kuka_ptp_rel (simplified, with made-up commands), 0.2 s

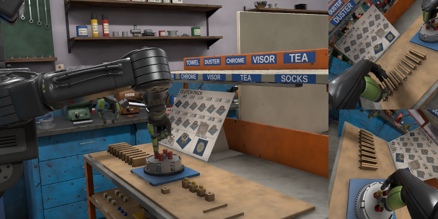R joints 103 32 -112 100 89 -38 15, 501 -30 108, 0 -1 -100, 57 82 -1, 7, tips 15 31 124, 16 64 125, 6 43 74, -10 40 65, -21 39 59. L joints 94 76 -85 122 76 -65 35, 448 284 172, -2 -1 -100, -97 25 2, 21, tips 15 -29 125, 24 -65 126, 6 -64 125, -10 -41 66, -21 -39 59. Torso joints 430. Base. Camera -30 -1052 398, 48 87 -14, 87 -49 -5

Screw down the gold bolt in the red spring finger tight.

R: PTP_REL {A1 -7.82, A2 0.59, A3 10.51, A4 -6.33, A5 12.38, A6 -8.02, A7 -27.90}
R: SET_ring({ring_x 0.0, ring_y 0.0, ring_z 0.9})
R: SET_little({little_x -0.5, little_y 0.4, little_z 1.3})
L: PTP_REL {A1 0.11, A2 -0.03, A3 0.15, A4 -0.03, A5 0.17, A6 -0.20, A7 -0.05}
SET_torso({t1 -1.3})
